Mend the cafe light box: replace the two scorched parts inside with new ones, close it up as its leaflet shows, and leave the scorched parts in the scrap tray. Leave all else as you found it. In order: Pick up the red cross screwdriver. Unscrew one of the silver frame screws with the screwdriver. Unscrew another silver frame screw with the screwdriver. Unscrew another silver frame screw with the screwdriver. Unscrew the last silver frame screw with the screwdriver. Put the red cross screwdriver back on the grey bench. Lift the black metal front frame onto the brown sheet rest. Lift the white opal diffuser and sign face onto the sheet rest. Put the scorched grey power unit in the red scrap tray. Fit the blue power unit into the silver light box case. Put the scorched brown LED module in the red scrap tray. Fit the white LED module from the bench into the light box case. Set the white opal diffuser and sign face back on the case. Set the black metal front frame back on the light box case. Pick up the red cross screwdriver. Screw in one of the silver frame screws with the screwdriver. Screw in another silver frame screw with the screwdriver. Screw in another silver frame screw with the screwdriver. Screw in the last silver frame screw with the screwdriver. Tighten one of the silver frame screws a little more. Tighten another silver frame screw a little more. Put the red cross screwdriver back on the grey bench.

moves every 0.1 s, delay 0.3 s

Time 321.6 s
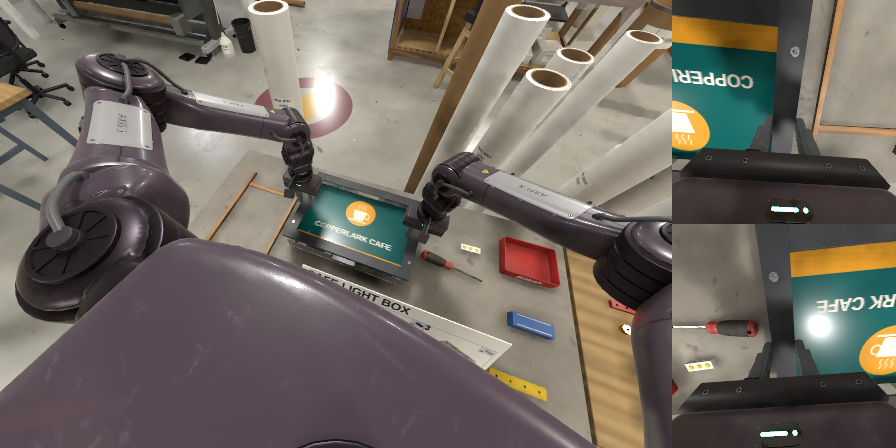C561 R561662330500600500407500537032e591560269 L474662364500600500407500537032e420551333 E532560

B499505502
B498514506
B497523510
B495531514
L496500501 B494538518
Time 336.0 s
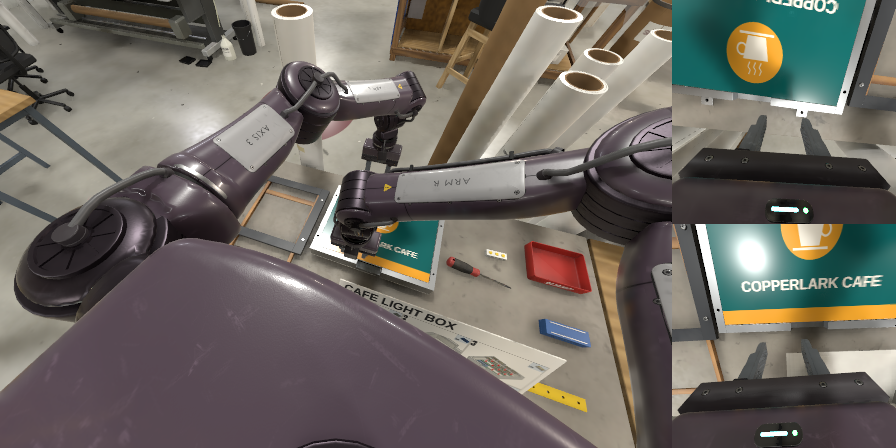C561 R511647311503600509595500470049e562537282 L532648379496599491405499530049e482554335 E532560

R495500501500500499500
R495500502
hold
hold
hold
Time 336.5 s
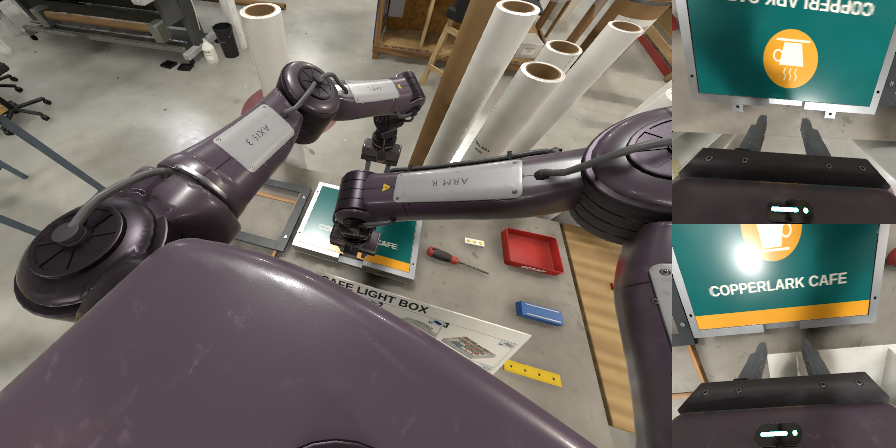C561 R512648311503600509595500470049e566537279 L533649379497599490405500530049e488554333 E532560

hold
hold
hold
hold
R500500499 L499499497
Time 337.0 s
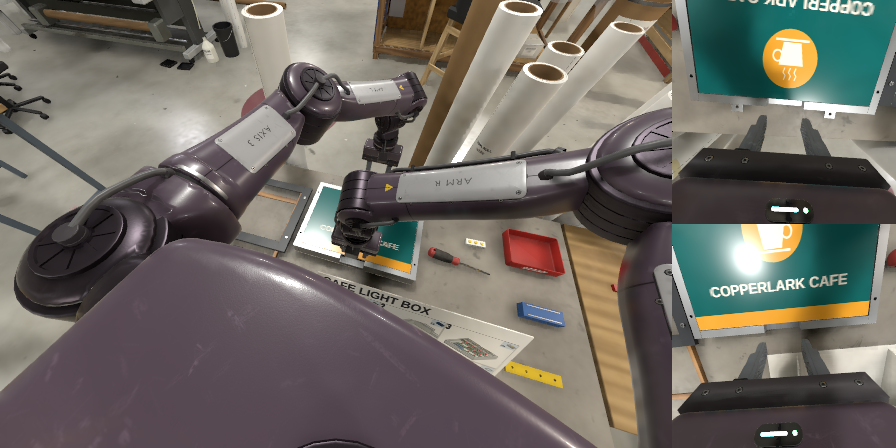C561 R512647312503600509595500470049e565536280 L533649379496599490405499530049e486555334 E532560

R501505498e501506500 L500504496e506509497
R502513498e501514500 L500512496e505517497
R501520498e501521500 L499520496e505524497
R500524499e500525501 L499524497e506526496
R500524499e500524501 L499524497e507526496
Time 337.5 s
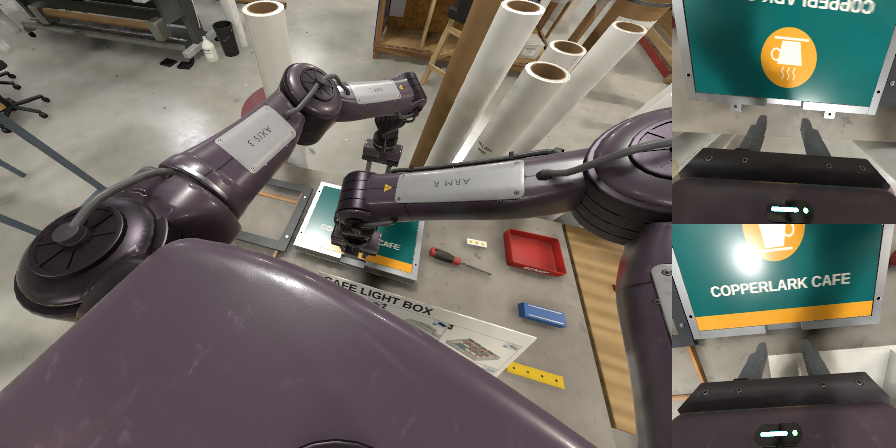C561 R512648312503600509595500470049e566537280 L533649379497599490405500530049e487555334 E532560

R500521499e500522500 L499520497e506524497
R500519498e501521500 L498518497e504524498
R500515498e502519499 L498515497e503522499
R501508499 L499508497
hold
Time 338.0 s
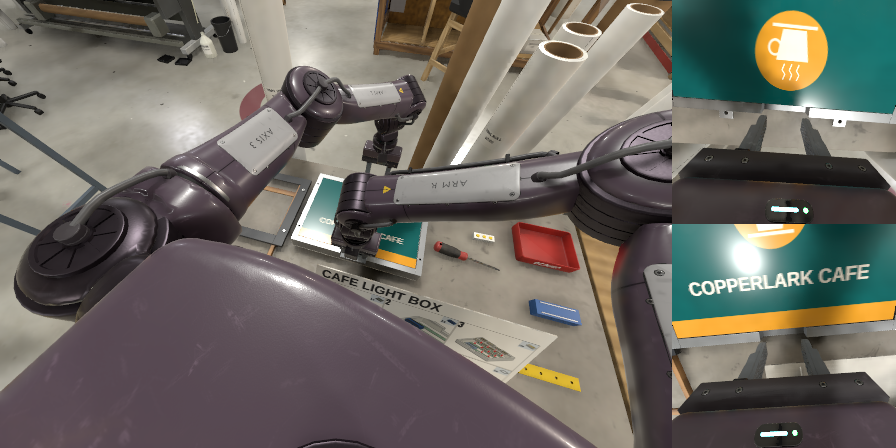C561 R512649311503600509595500470049e565537280 L533650379497599490405500530049e487555333 E532560

hold
hold
hold
R500500499500500500496 L499500496500500500496
R500501499 L498500496
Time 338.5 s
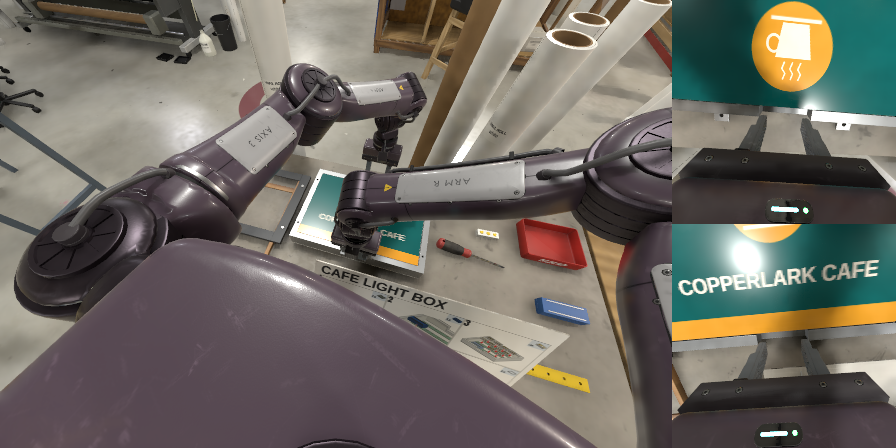C561 R512648312503600509595500470049e566537280 L533649379497599490405500530049e487555333 E532560

R500502499 L498500496
R500503500e502507500 L498502496500500500506
R500504500 L497504496500500500514
R500506500e503512501 L497505496
R500507501501499500500 L497505496
R501508501e504514501 L498507495500500500489
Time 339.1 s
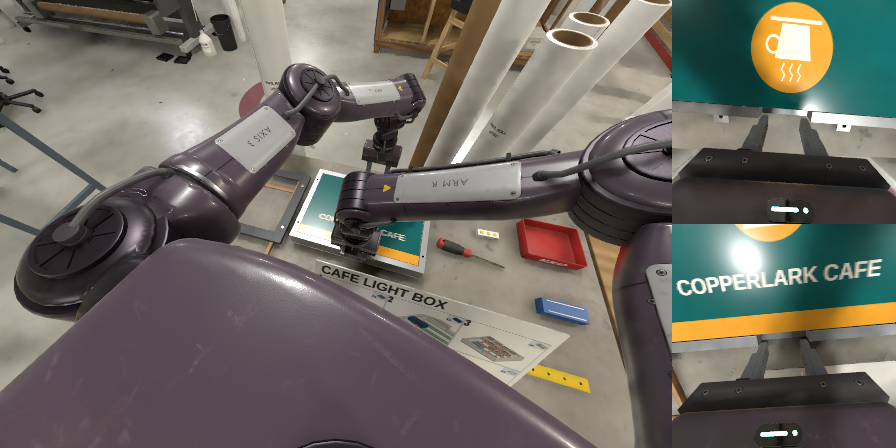C561 R512648312503600509595500470045e566538280 L533649379497599490405500530045e486555334 E532560

R501507500 L498507495
R501507500e504514500 L498510495
R501506500 L498512494
R501504500e504511499 L498513494
R500502501 L501513493e501509499
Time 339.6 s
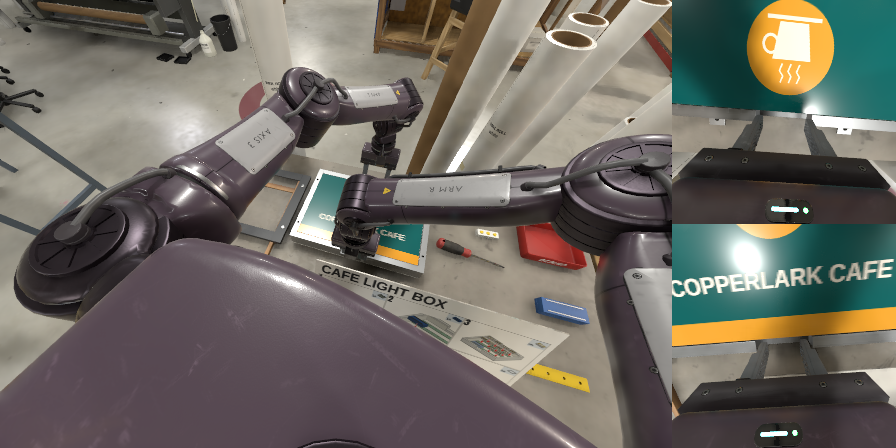C561 R512653313503599510596500471045e567546281 L532652379496600491405499530059e487557334 E532560

R501501500e502507500
R502500500
hold
hold
hold
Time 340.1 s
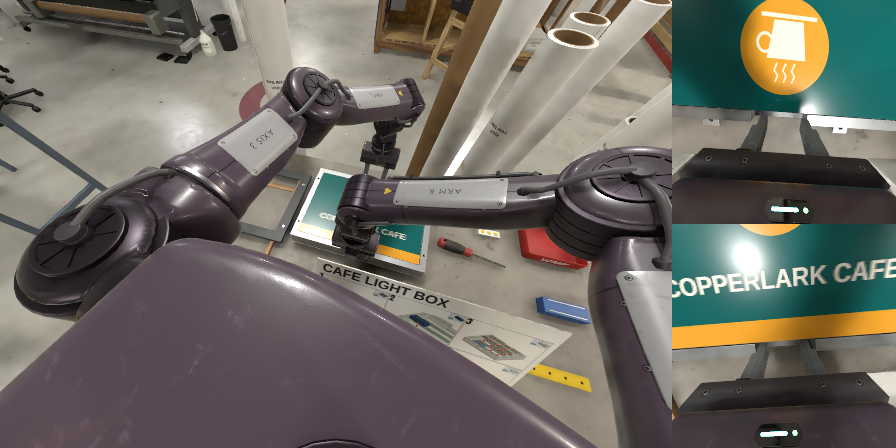C560 R513655314503599510596500470045e569549281 L532652380494600492405497530046e489557334 E532560

hold
hold
R501500500
R502500501
hold
hold
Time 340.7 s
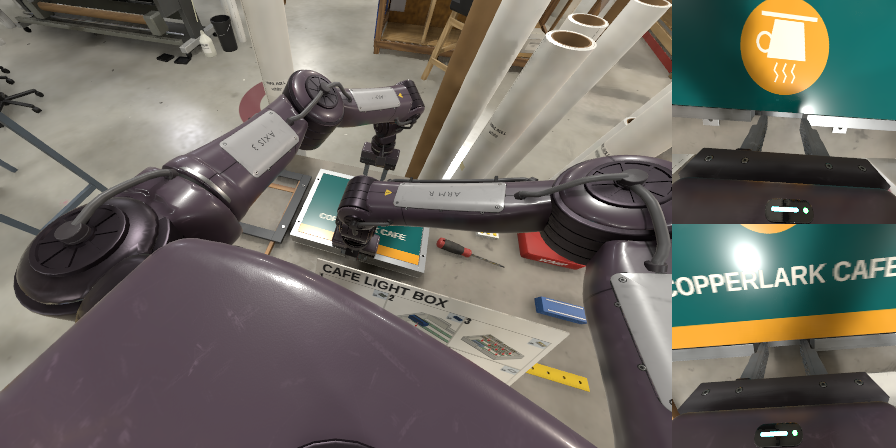C560 R513655314503599510596500470045e569549281 L532652380494600493405496530046e489557334 E532560

hold
L504510492497500496497
L504507492
L505504492498500497506
L505501492498500497500
L506499492
